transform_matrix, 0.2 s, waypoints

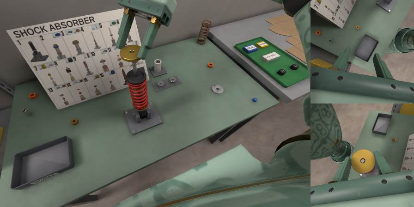R 439 -84 352, -37 59 -72, 85 52 -1, 55. L 454 327 364, 11 -33 -94, -96 -29 -1, 56. Camera 162 -27 545, 50 -21 -84, -39 -92 0
right matrix: -0.368 0.852 -0.373 0.439 0.617 0.524 0.588 -0.084 0.696 -0.014 -0.718 0.352; gripper: 0.055
left matrix: 0.271 -0.957 0.108 0.454 -0.896 -0.291 -0.335 0.327 0.351 -0.006 -0.936 0.364; gripper: 0.056

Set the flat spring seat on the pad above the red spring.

right matrix: -0.368 0.852 -0.373 0.439 0.617 0.523 0.587 -0.085 0.695 -0.014 -0.719 0.324; gripper: 0.045
left matrix: 0.271 -0.957 0.107 0.454 -0.896 -0.292 -0.335 0.327 0.351 -0.005 -0.936 0.364
